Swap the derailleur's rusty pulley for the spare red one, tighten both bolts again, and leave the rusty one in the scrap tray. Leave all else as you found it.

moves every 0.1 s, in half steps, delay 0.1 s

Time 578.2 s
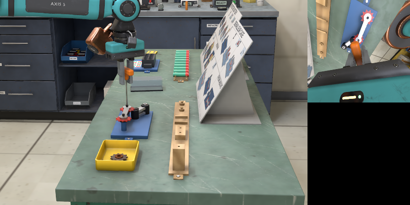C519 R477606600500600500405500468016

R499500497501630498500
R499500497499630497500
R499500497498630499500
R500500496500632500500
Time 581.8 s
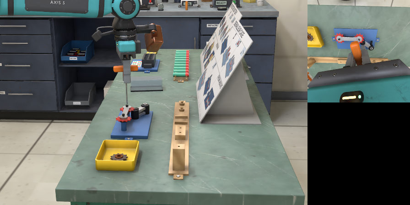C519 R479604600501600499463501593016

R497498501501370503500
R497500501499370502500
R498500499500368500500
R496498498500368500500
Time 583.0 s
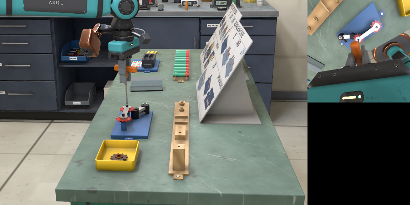C519 R477604599500600501472501404016

R499508497498468499500
R499508497500488500500
hold
hold
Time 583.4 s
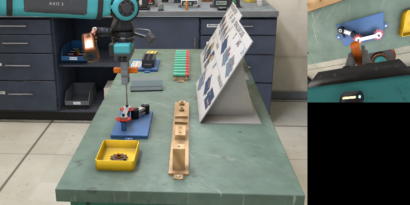C519 R477606599500600501493501400016

hold
R498500499498546499500
R500498500498592499500
R500498500500626500500
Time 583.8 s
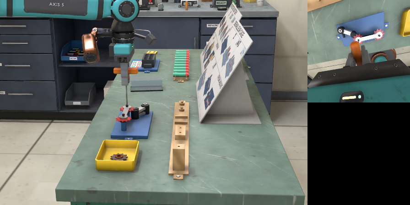C519 R477606599500600500478500402016

R500498500500632500500
R501498498501632498500
R501498498499632497500
R501498498499632497500
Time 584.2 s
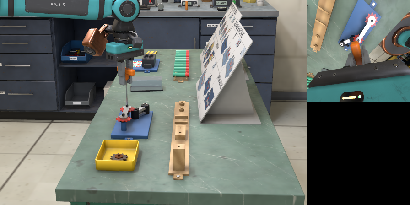C519 R477606600500600500414500449016

R501500498499632497500
R501500498499632497500
R502500496501632498500
R502500496501632498500
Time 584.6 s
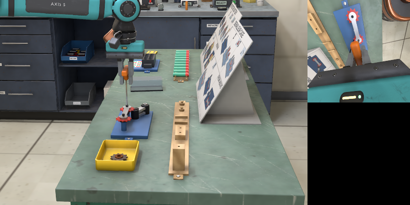C519 R478606600500600500404500529016

R502500496499632497500
R502498496498632499500
R499498497498632499500
R500498496499632497500
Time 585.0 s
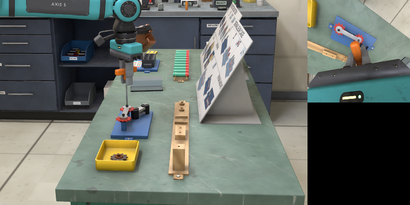C519 R479606600499600500457500590016

R499498497497632497500
R499500497499630497500
R499500497498630499500
R497500497499630497500
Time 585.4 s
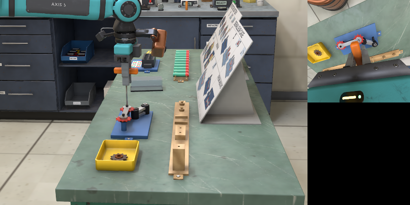C519 R479606599499600500537501593016

R496500498499632497500
R496500498498632499500
R496498498498630499500
R496500498500630500500
